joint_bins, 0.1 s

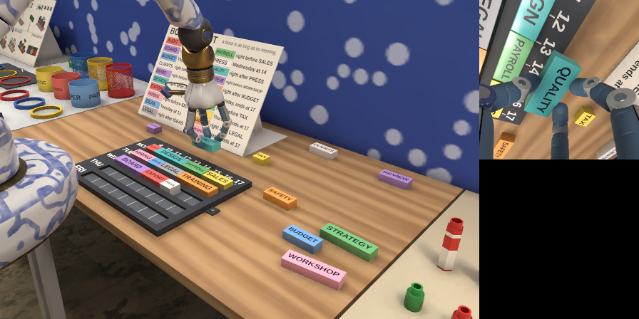R joints 0 43 1 100 -2 30 2, 573 10 84, 13 0 -99, 99 0 13, 31, tips 0 -31 147, 17 11 148, -17 11 147. Torso joints 565. Base. Camera -108 -722 514, 66 61 -44, 68 -73 1

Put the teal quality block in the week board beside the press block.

135 122 129 142 128 121 123 30 128 128 128 128 128 128 128 128 128 128 128 128 128
